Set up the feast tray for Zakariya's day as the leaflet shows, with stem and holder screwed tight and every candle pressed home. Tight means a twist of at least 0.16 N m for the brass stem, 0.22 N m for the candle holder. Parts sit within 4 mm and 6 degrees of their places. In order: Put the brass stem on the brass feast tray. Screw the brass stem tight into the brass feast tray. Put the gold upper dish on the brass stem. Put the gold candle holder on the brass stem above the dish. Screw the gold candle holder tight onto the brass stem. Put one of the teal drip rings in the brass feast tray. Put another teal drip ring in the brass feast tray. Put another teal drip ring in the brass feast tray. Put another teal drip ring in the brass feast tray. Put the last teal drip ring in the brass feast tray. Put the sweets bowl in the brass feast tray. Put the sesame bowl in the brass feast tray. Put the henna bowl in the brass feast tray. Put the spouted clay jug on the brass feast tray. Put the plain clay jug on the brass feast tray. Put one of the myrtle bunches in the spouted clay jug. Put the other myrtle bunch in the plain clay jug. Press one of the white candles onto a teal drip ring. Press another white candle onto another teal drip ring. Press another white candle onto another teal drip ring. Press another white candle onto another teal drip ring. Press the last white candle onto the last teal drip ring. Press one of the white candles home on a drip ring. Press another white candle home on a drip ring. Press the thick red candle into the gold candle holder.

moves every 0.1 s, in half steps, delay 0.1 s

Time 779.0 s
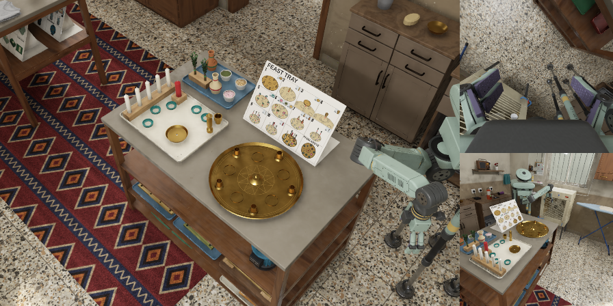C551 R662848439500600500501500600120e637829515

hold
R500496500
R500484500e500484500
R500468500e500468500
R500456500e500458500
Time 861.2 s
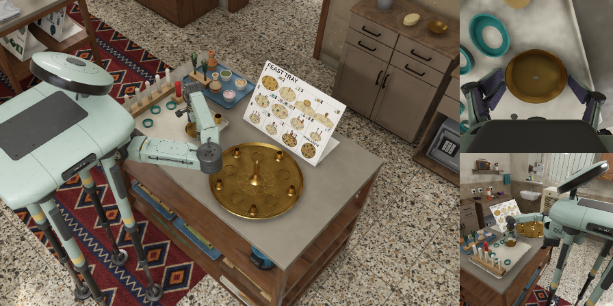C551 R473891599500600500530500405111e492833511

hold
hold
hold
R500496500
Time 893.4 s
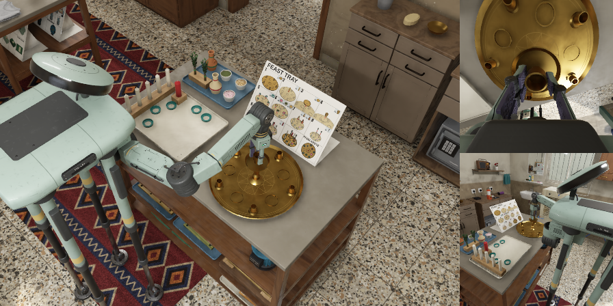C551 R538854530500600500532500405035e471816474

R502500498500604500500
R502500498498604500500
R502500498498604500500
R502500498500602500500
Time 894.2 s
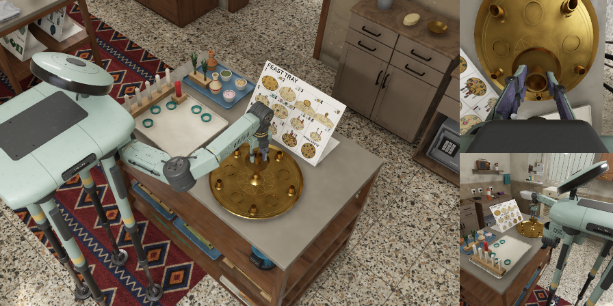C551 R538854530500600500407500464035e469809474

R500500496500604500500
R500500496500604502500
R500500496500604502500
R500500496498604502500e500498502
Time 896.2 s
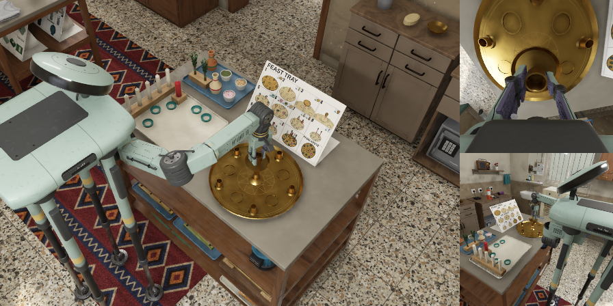C551 R539854529500600500591500542035e467802476

R500500500500606500500
R500500500502604500500e498492502
R500500500502602500500e500504498
R500500500500568500500
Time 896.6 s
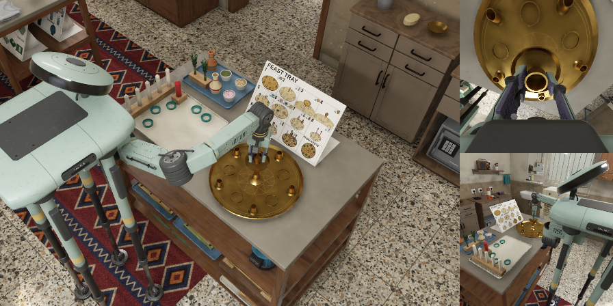C551 R539854529500600500594500466035e466801476

R500500500500528500500
hold
hold
R500500500500500500514
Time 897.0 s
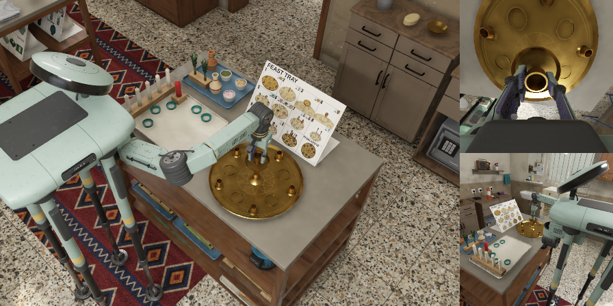C551 R538854529500600500585500447035e466802475

R500500500500500500511
hold
hold
R500500500500496500500
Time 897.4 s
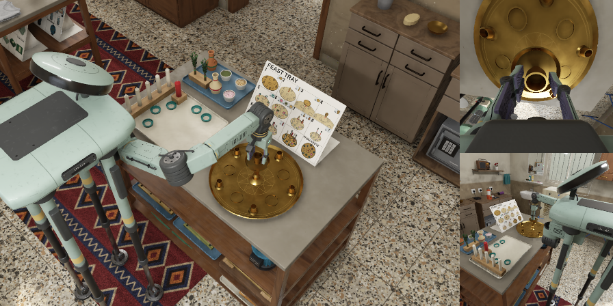C551 R538854529500600500585500447046e466802475

R500500500500464500500
R500500500500424500500
R500500500500404500500
R502500500500400500500e510528497
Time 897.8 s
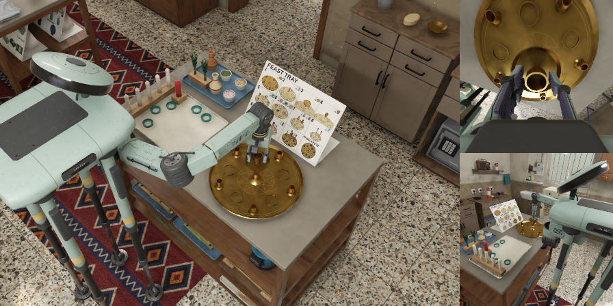C551 R538854529500600500598500481046e467803475

R500502500500398500500
R500502500500394500500
R500500502500394500500
R500500502500396500500
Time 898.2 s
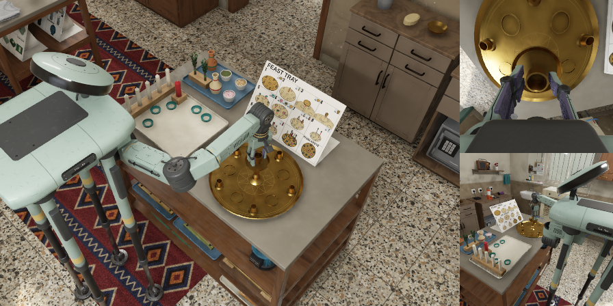C551 R539854529500600500584500555046e469809474

R500500500500396500500
R500500500500396498500
R500500500500396498500e500500500
R500500500500396500500e500494502
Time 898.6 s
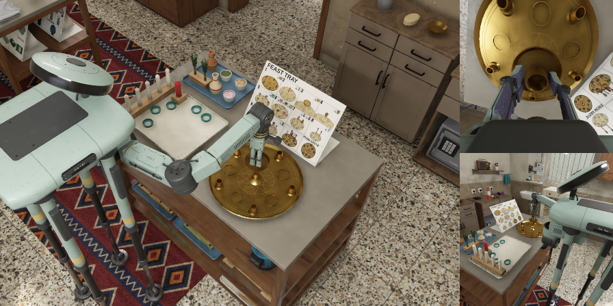C551 R538854529500600500522500597046e470812474

R500498500498396500500
R500500500500398500500
R500502500500396500500e498496500
R500500500500396500500e494486500
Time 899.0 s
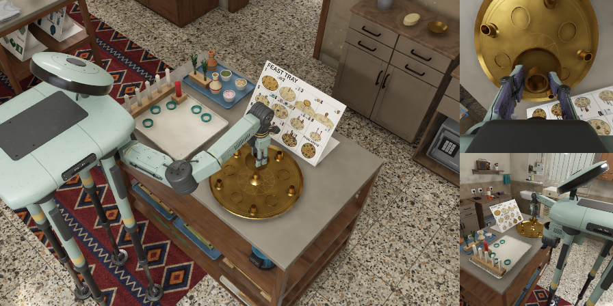C551 R539854529500600500447500585046e470813474

R500498500500398500500
R500500500500396500500
R500502500500398500500e500500500
R500500500500398500500e496488500
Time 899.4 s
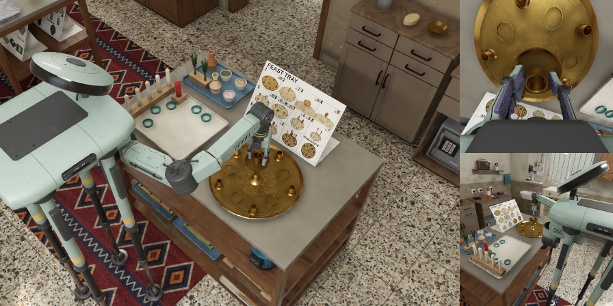C551 R539854530500600500403500524046e470813474

R500498500500398500500
R500500500500396500500
R500502500500398500500e502506500
R500500500500396500500e494488500
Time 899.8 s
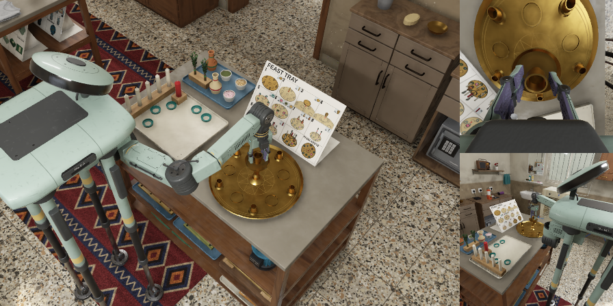C551 R539854529500600500413500451046e470813474

R500500500500394500500
R500500500500396500500
R500500500500396500500e502504500
R500498500500396500500e494486500
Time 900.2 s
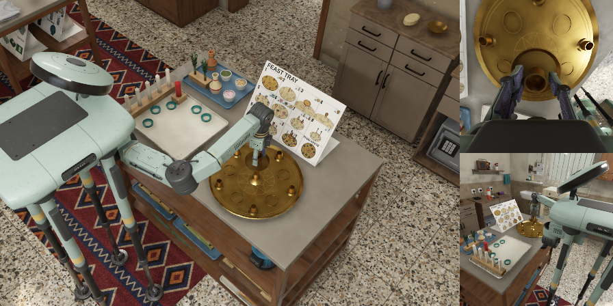C551 R539854529500600500472500404046e470813474

R500500500500396500500
R500500500500400500500
R500502500500432500500
R500500500500472500500
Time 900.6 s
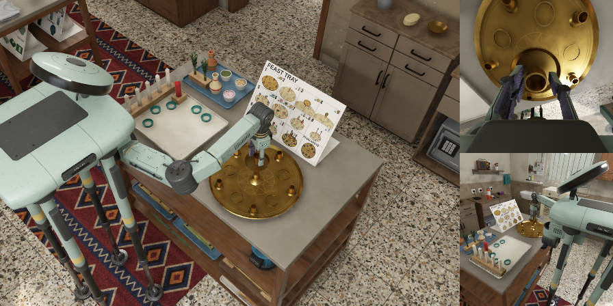C551 R539854529500600500544500410046e470813474

hold
hold
R500500500500502500480
hold
hold
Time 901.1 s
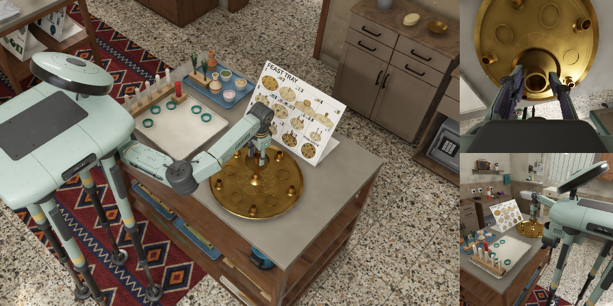C551 R539854529500600500549500413046e470814474

hold
hold
hold
R500500500500502500500
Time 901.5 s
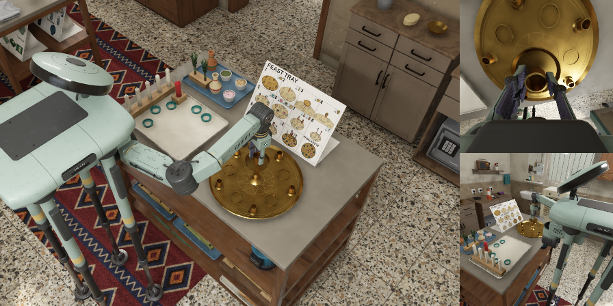C551 R539854529500600500549500413036e470814474

R500500500500534500500
R500500500500576500500
R500500500500600500500
R500500500500602500500
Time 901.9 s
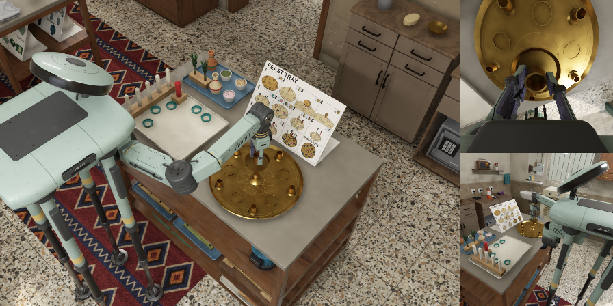C551 R538854529500600500523500403035e470813474

R500500500500604500500e492476501
R502500498500602500500
R502500498500606500500
R502500498498604500500
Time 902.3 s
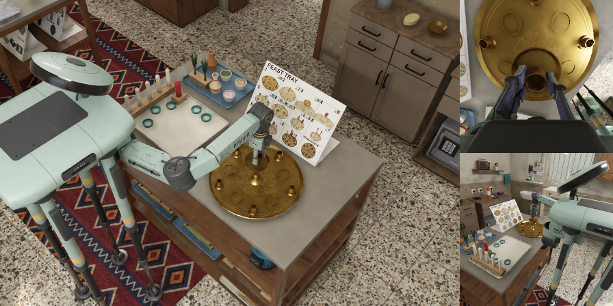C551 R538854530500600500450500414035e469808474

R500500498498604500500
R500500498498606500500
R502500498500606500500
R502500498500602500500e500496502
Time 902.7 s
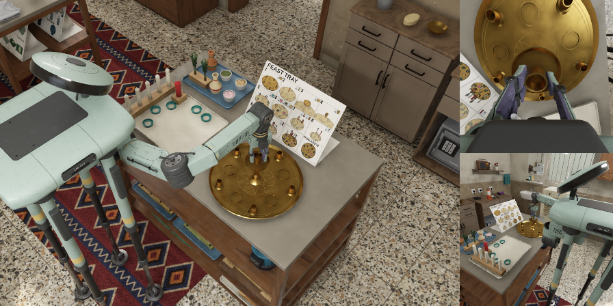C551 R538854530500600500403500474035e467803475

R500500498500604500500
R500500498500604500500e500498500
R500500496500606502500e502508498
R500500496500604502500
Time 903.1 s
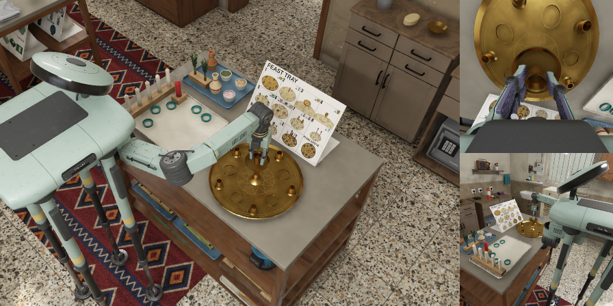C551 R538854530500600500412500548035e467802475

R500500496500602502500e500496502
R500500498500604500500e502506498
R500500498500606500500
R500500498500602502500e498494502
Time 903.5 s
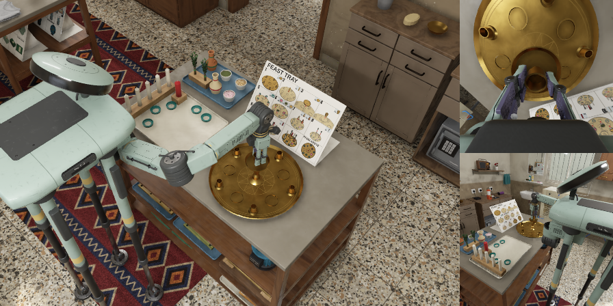C551 R539854530500600500471500596035e467803475

R500500498500582502500e502508498
R498500498500554500500
R498500498500540500500
R498500498500534500500
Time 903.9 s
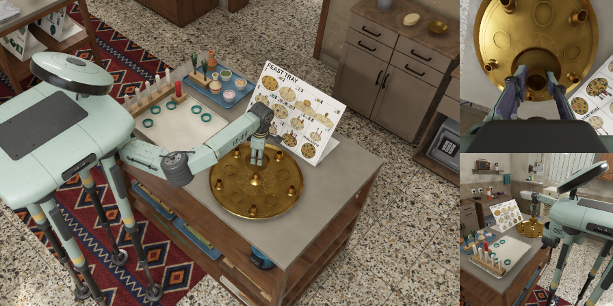C551 R539854530500600500529500596035e467803475

R498500498500534500500
R498500498500536500500
R498500498500556500500e502512496
R498500498500584500500e502516494
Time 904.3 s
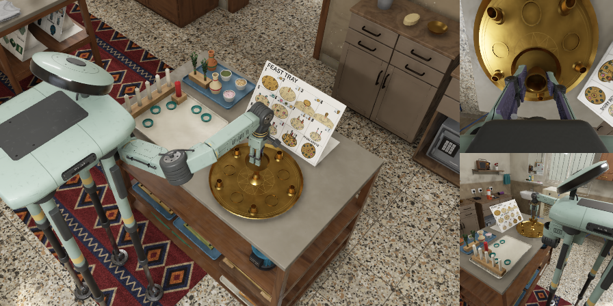C551 R539854530500600500554500584035e466801476

R498500498502600500500
R498500498502600500500e500502498
R498500498500580500500e502512496
R500500498500552500500
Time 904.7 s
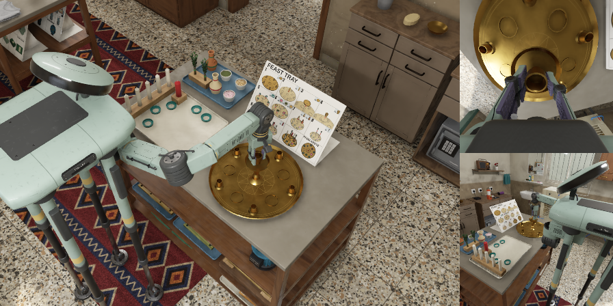C551 R539854530500600500595500531035e467802475

R500500498500540500500
R498500500500536500500
R500500500500534500500
R500500500500534500500
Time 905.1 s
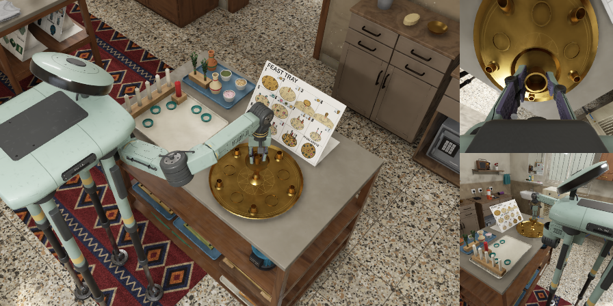C551 R539854530500600500600500498035e467802475

R500500500500558500500e500498500
R500500498500582500500e502508496
R500500500500564500500
R500500500500528500500
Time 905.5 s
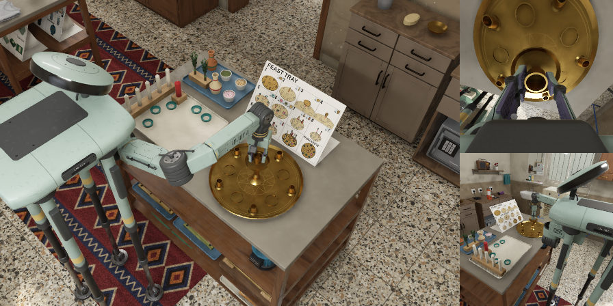C551 R539854529500600500590500457035e467802475

R500500500500506500500
hold
R500500500500500500515
R500500500500500500510
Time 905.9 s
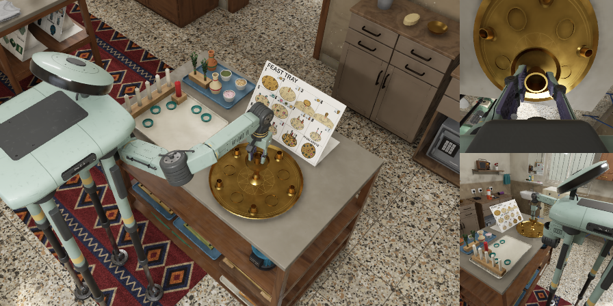C551 R539854529500600500584500446035e467802476

hold
hold
R500500500500496500500
R500500500500464500500
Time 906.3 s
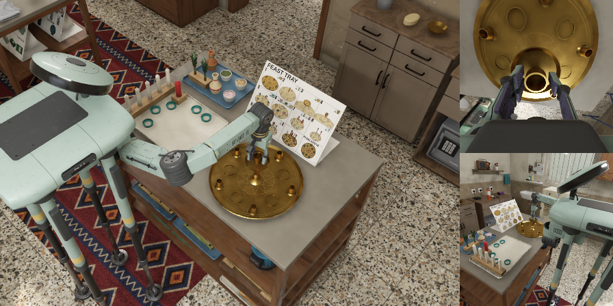C551 R539854529500600500584500446046e467802476

R500500500500422500500
R500500500500396500500
R500500500500390500500
R500502500500392500500
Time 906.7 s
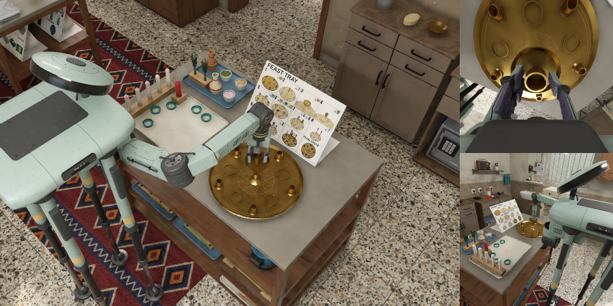C551 R539854529500600500600500492046e467805475

R500500500500392500500e508528497
R500500500500392500500
R500500500500390500500
R500500500500390500500
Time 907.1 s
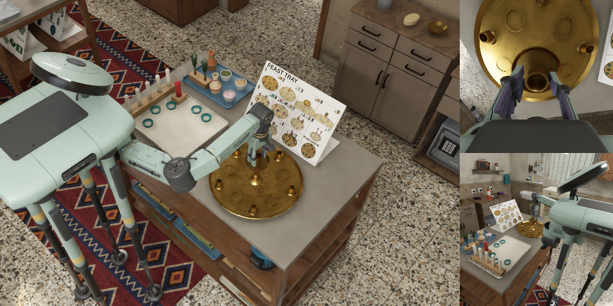C551 R539854529500600500575500566046e469810474

R500500502500392500500
R500500502500390500500e498496500
R500500500500390498500
R500500498500392498500
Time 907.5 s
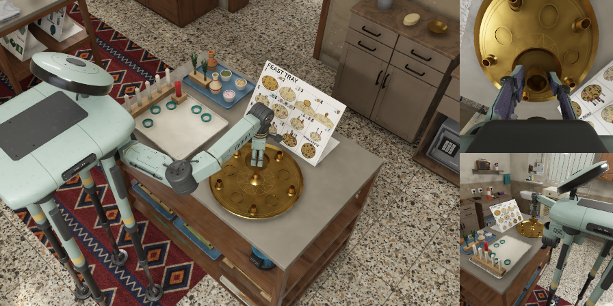C551 R539855530499600500504500600046e470812474

R500502500500392500500
R500500500500390500500e498488502
R500500500500392500500
R500498500500392500500
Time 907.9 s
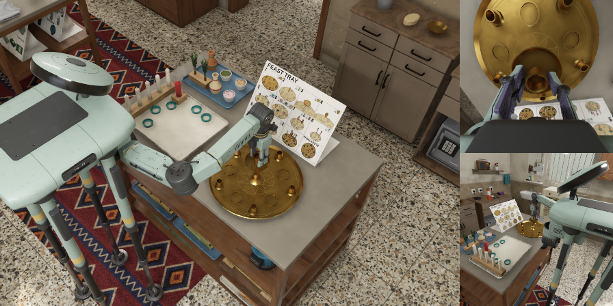C551 R539855529500600500430500572046e470813474

R500500500500390500500
R500500500500390498500e496488500
R500500500500392500500
R500500500498426500500
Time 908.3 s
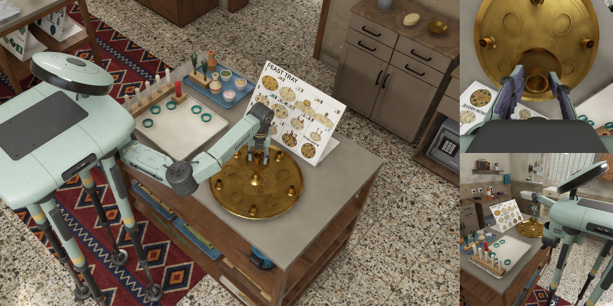C551 R539855529500600500400500500046e470813474

R500502500500472500500
R500500500
R500498500500500500500
R500500500500500500480
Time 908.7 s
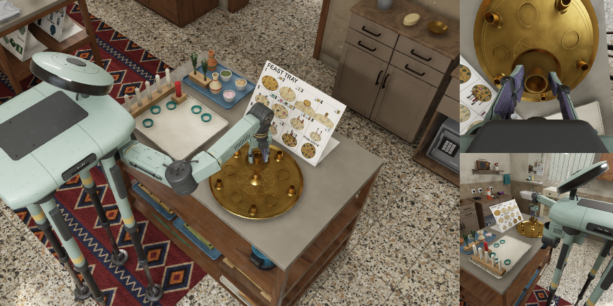C551 R538855529500600500406500467046e470813474

hold
R500500500
hold
hold
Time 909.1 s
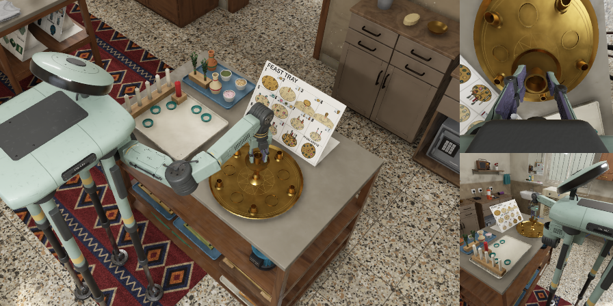C551 R539855529500600500406500467036e470813474

hold
R500500500500502500500
R500500500500530500500
R500500500500568500500
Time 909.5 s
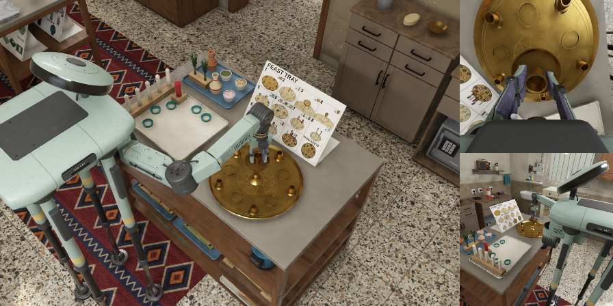C551 R539855529500600500405500468035e470813474

R500500500500588500500
R500500500500592500500
R500500500500594500500
R502500500500590500500e494474505
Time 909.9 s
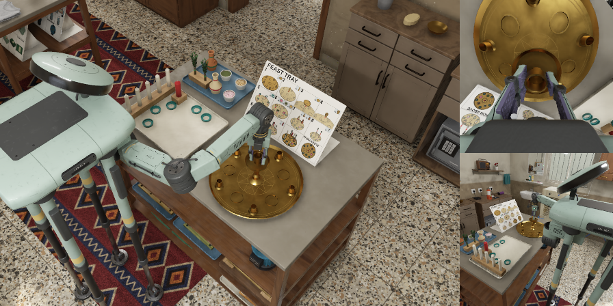C551 R538855529500600500403500525035e469810474

R502500500500574500500
R502500500500554500500
R502500500500542500500
R502500500500536500500
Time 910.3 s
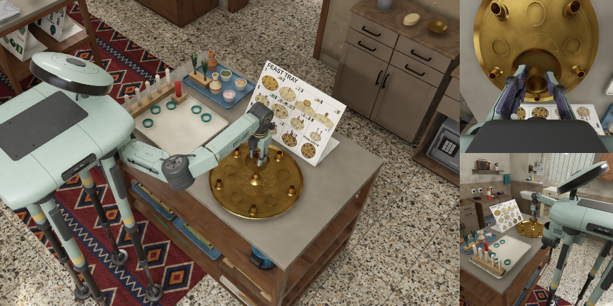C551 R538855530500600500430500571035e468806475

R502500500500536500500
R502500500500538500500
R502500498500538500500
R502500498500536500500
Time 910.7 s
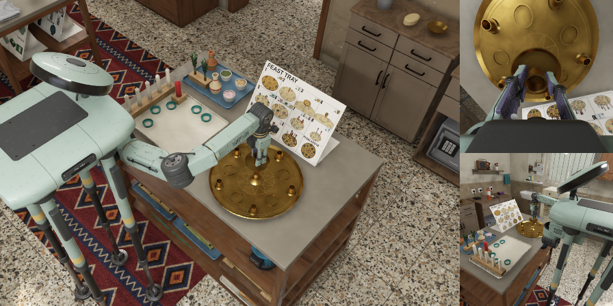C551 R538855530500600500453500588035e467804475

R502500498500536500500
R502500498500538500500
R502500498500538500500
R502500498500536500500
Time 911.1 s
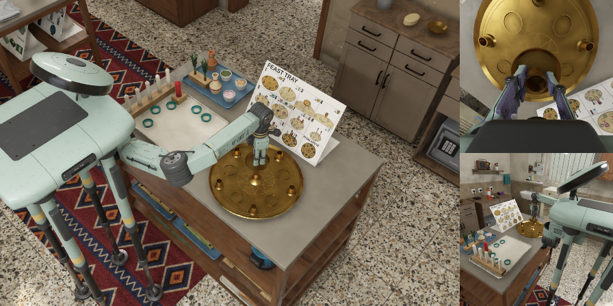C551 R538855530500600500479500598035e467802476

R502500498500536500500e502504498
R502500498500538500500e506520495
R502500498500538500500
R502500498500536500500
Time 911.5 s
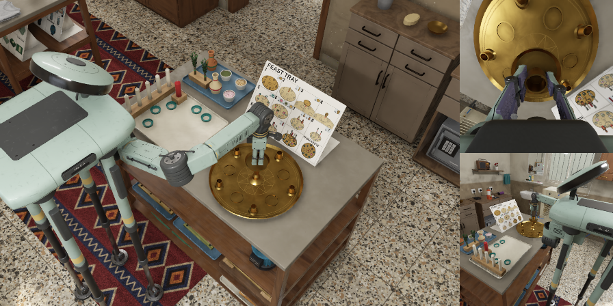C551 R538855530500600500506500600035e467803475

R502500498500536500500
R502500498500538500500
R502500498500538500500
R502500496500538500500
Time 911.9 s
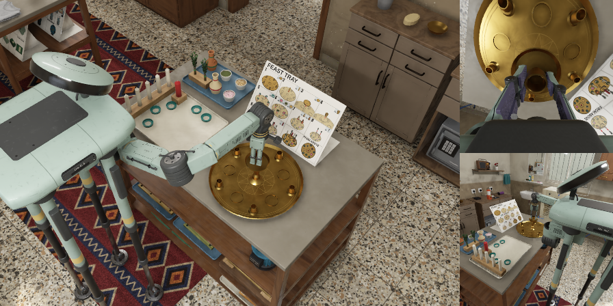C551 R538855530500600500533500594035e467802476

R502500496500530500500e498500498
R500500500500490500500
hold
hold
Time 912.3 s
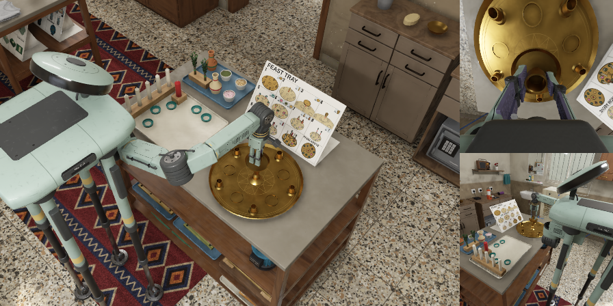C551 R538855530499600500546500589036e467802476

hold
hold
R502500500500506498500
R502500500500516498500e500504498
R502500500500524498500e502512496
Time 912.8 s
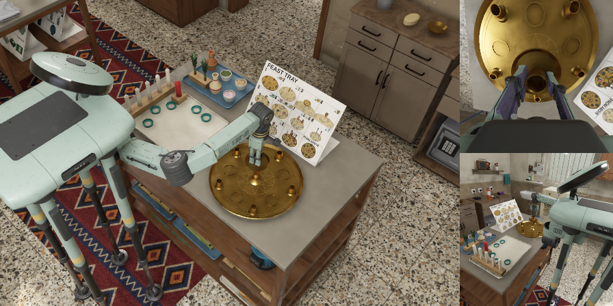C551 R538855530500600500545500589035e467802476

R502500500500524498500
hold
R502500498500506500500
hold
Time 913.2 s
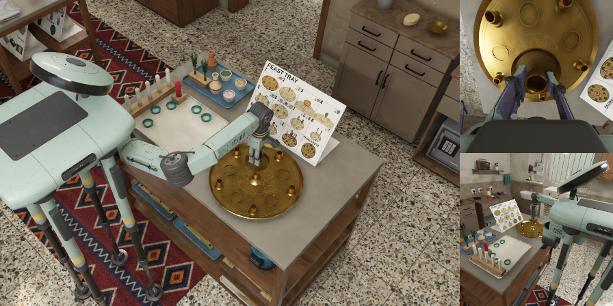C551 R538855530500600500556500583035e467803475

hold
R500500500500508500500
R500500500500516500500
hold
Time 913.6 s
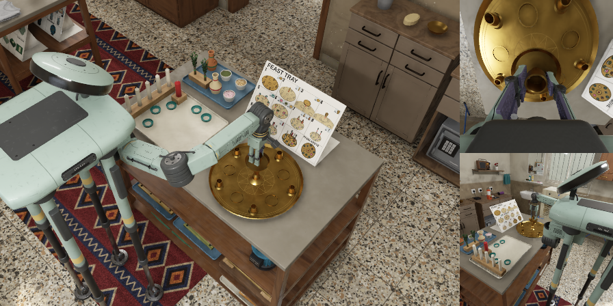C551 R538855530500600500559500581035e467803475

hold
hold
R500500500500510500500
R500500500500516500500
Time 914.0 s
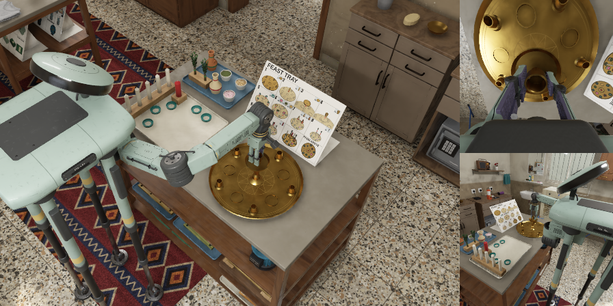C551 R538855530500600500562500579035e467803476

R500500500500514500500
hold
hold
R500500498500502500524
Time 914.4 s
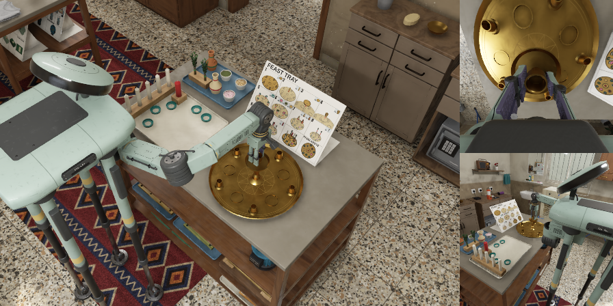C551 R538855530500600500567500574035e467802476

hold
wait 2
R500500500
hold
hold
